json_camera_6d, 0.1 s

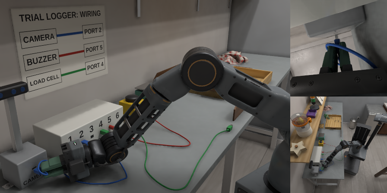R -263 195 726, -91 25 -35, 13 94 32, 9. Base. Camera 481, 0 -94 -34
{"arm": {"position": [-0.263, 0.195, 0.726], "rotation": [-0.404, -0.243, 0.882, 0.132, 0.938, 0.319], "gripper": 0.009}, "base": [0.000, 0.000, 0.000]}

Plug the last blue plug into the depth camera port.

{"arm": {"position": [-0.266, 0.194, 0.729], "rotation": [-0.404, -0.243, 0.882, 0.132, 0.939, 0.319], "gripper": 0.000}, "base": [0.000, 0.000, 0.000]}
